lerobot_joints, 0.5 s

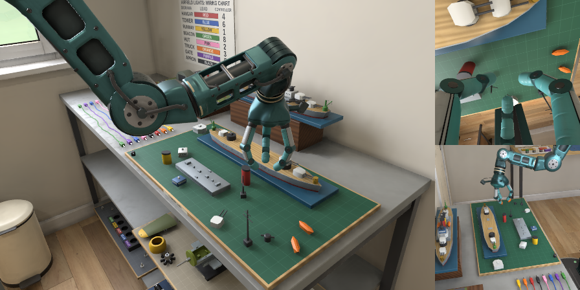R joints 12 20 85 28 -91 124, 498 -57 114, -13 -9 -99, -65 -75 15, 39, tips 0 -28 153, 24 14 152, -24 14 152. Torso joints 811. Base. Camera 57 -527 491, 49 74 -46, 82 -57 -5
{"j1.pos": 12.4, "j2.pos": 20.2, "j3.pos": 85.3, "j4.pos": 28.1, "j5.pos": -91.2, "j6.pos": 123.7, "grip.pos": 26, "thumb_x.pos": 0.0, "thumb_y.pos": -27.8, "thumb_z.pos": 152.6, "index_x.pos": 23.9, "index_y.pos": 13.8, "index_z.pos": 152.4, "middle_x.pos": -24.0, "middle_y.pos": 13.9, "middle_z.pos": 152.5, "t1.pos": 810.8, "forward.pos": 0.0, "left.pos": 0.0, "turn_left.pos": 0.0}

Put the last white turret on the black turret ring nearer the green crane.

{"j1.pos": 15.2, "j2.pos": -10.2, "j3.pos": 110.5, "j4.pos": 10.6, "j5.pos": -64.3, "j6.pos": 161.5, "grip.pos": 26, "thumb_x.pos": 0.0, "thumb_y.pos": -27.8, "thumb_z.pos": 152.5, "index_x.pos": 23.2, "index_y.pos": 13.4, "index_z.pos": 152.3, "middle_x.pos": -24.2, "middle_y.pos": 13.8, "middle_z.pos": 152.4, "t1.pos": 810.9, "forward.pos": 0.0, "left.pos": 0.0, "turn_left.pos": 0.0}
